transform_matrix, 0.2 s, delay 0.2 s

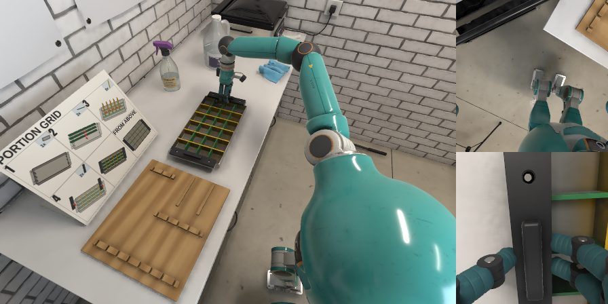R 414 -667 45, 0 2 -100, 24 97 2, 25, tips 0 -21 145, 12 22 146, -12 22 146. L 366 236 355, 0 0 -100, 19 -98 0, 126, tips 0 75 145, 12 -74 147, -12 -74 147. Base. Camera 332 183 730, 5 -62 -79, -99 -10 2
right matrix: -0.971 0.241 -0.001 0.414 0.240 0.970 0.024 -0.667 0.007 0.023 -1.000 0.045; gripper: 0.025; thumb: 0.000 -0.021 0.145; index: 0.012 0.022 0.146; middle: -0.012 0.022 0.146
left matrix: 0.981 0.192 -0.002 0.366 0.192 -0.981 0.000 0.236 -0.002 0.000 -1.000 0.355; gripper: 0.126; thumb: 0.000 0.075 0.145; index: 0.012 -0.074 0.147; middle: -0.012 -0.074 0.147
base: 0.000 0.000 0.000

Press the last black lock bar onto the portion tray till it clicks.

right matrix: -0.971 0.240 -0.006 0.415 0.239 0.971 0.026 -0.667 0.012 0.024 -1.000 0.029; gripper: 0.010; thumb: 0.000 0.007 0.131; index: 0.012 -0.001 0.137; middle: -0.012 -0.002 0.136
left matrix: 0.981 0.192 -0.003 0.367 0.192 -0.981 0.001 0.235 -0.003 -0.001 -1.000 0.355
